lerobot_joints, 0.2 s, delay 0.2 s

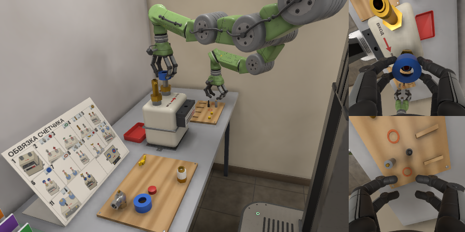R joints 37 25 -6 73 143 112 126, 455 -481 745, 0 0 -100, 94 -34 0, 33, tips 18 -25 130, 18 24 131, -18 24 130, -18 -24 131. L joints -31 58 19 24 135 127 -34, 613 -124 1004, -1 1 -100, 94 -34 -1, 40, tips 19 28 146, 18 -28 146, -18 -29 146, -18 29 146. Torso joints 738. Base. Camera 147 891 1370, 35 -81 -46, -93 -36 -7
{"right_j1.pos": 37.0, "right_j2.pos": 25.3, "right_j3.pos": -6.4, "right_j4.pos": 73.1, "right_j5.pos": 143.3, "right_j6.pos": 111.8, "right_j7.pos": 126.5, "right_grip.pos": 26, "right_thumb_x.pos": 18.4, "right_thumb_y.pos": -24.6, "right_thumb_z.pos": 130.4, "right_index_x.pos": 18.4, "right_index_y.pos": 24.4, "right_index_z.pos": 130.7, "right_middle_x.pos": -18.4, "right_middle_y.pos": 24.3, "right_middle_z.pos": 130.2, "right_ring_x.pos": -18.4, "right_ring_y.pos": -24.2, "right_ring_z.pos": 130.6, "left_j1.pos": -31.2, "left_j2.pos": 58.2, "left_j3.pos": 18.9, "left_j4.pos": 24.1, "left_j5.pos": 134.5, "left_j6.pos": 127.3, "left_j7.pos": -34.2, "left_grip.pos": 32, "left_thumb_x.pos": 18.9, "left_thumb_y.pos": 27.9, "left_thumb_z.pos": 145.6, "left_index_x.pos": 18.4, "left_index_y.pos": -28.5, "left_index_z.pos": 145.6, "left_middle_x.pos": -18.4, "left_middle_y.pos": -28.6, "left_middle_z.pos": 145.8, "left_ring_x.pos": -18.4, "left_ring_y.pos": 28.6, "left_ring_z.pos": 145.8, "t1.pos": 738.1, "forward.pos": 0.0, "left.pos": 0.0, "turn_left.pos": 0.0}

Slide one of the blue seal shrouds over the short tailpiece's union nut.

{"right_j1.pos": 37.0, "right_j2.pos": 25.3, "right_j3.pos": -6.5, "right_j4.pos": 73.0, "right_j5.pos": 143.4, "right_j6.pos": 111.8, "right_j7.pos": 126.5, "right_grip.pos": 26, "right_thumb_x.pos": 18.4, "right_thumb_y.pos": -24.7, "right_thumb_z.pos": 130.4, "right_index_x.pos": 18.4, "right_index_y.pos": 24.1, "right_index_z.pos": 130.3, "right_middle_x.pos": -18.4, "right_middle_y.pos": 24.5, "right_middle_z.pos": 130.3, "right_ring_x.pos": -18.4, "right_ring_y.pos": -24.3, "right_ring_z.pos": 130.3, "left_j1.pos": -31.0, "left_j2.pos": 57.4, "left_j3.pos": 18.2, "left_j4.pos": 25.3, "left_j5.pos": 135.5, "left_j6.pos": 125.8, "left_j7.pos": -33.3, "left_grip.pos": 20, "left_thumb_x.pos": 18.6, "left_thumb_y.pos": 5.0, "left_thumb_z.pos": 137.4, "left_index_x.pos": 18.4, "left_index_y.pos": 4.3, "left_index_z.pos": 132.9, "left_middle_x.pos": -18.4, "left_middle_y.pos": 4.9, "left_middle_z.pos": 132.4, "left_ring_x.pos": -18.4, "left_ring_y.pos": -5.7, "left_ring_z.pos": 131.7, "t1.pos": 738.1, "forward.pos": -0.1, "left.pos": -0.1, "turn_left.pos": 0.0}
